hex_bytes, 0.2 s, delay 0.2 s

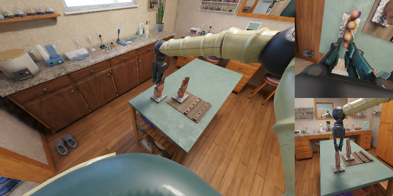R 70 472 642, -5 100 6, 70 8 -71, 16. Base. Camera 685, 0 71 70, 100 0 0

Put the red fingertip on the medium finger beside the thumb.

80F7EF7DD7F8804801B15800800800
